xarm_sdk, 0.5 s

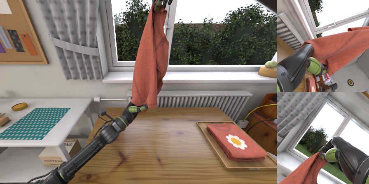R 568 -63 627, 76 14 -64, 63 9 77, 0, tips 15 41 125, 22 52 126, 4 49 126, -12 47 122, -28 49 109. L 531 -48 264, 2 -91 41, -100 -2 0, 35, tips 15 -22 124, 21 -72 126, 4 -72 125, -12 -73 122, -28 -75 109. Base. Head 0 29. Camera 113 0 542, 88 0 -48, 0 -100 0
right.set_servo_cartesian([567.7, -62.7, 627.0, 129.8, -1.1, 99.6])
right.set_gripper_position(0)
right.move_thumb(15.0, 41.4, 124.8)
right.move_index(22.0, 52.5, 126.3)
right.move_middle(3.9, 48.6, 125.9)
right.move_ring(-12.2, 46.6, 121.8)
right.move_little(-27.6, 48.7, 109.3)
left.set_servo_cartesian([531.4, -47.8, 264.0, 0.6, -65.9, 90.4])
left.set_gripper_position(313)
left.move_thumb(15.0, -21.7, 124.2)
left.move_index(21.0, -71.9, 125.5)
left.move_middle(3.5, -72.3, 125.3)
left.move_ring(-12.3, -73.2, 121.7)
left.move_little(-27.5, -75.1, 109.3)
base.move(0.0, 0.0, 0.0)
head.move(-0.1, 28.6)

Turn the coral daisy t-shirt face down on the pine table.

right.set_servo_cartesian([567.6, -62.8, 627.1, 129.7, -1.0, 99.6])
right.set_gripper_position(3)
right.move_thumb(21.4, 84.3, 98.5)
right.move_index(18.1, 26.0, 113.2)
right.move_middle(5.4, 35.4, 118.4)
right.move_ring(-12.2, 47.3, 121.8)
right.move_little(-27.6, 49.6, 109.2)
left.set_servo_cartesian([530.8, -34.6, 267.1, 0.9, -56.1, 90.0])
left.set_gripper_position(312)
left.move_thumb(14.9, -21.4, 124.3)
left.move_index(21.0, -72.1, 125.6)
left.move_middle(3.5, -72.5, 125.4)
left.move_ring(-12.3, -73.1, 121.7)
left.move_little(-27.4, -75.4, 109.4)
base.move(0.0, 0.1, 0.0)
head.move(-0.2, 28.7)
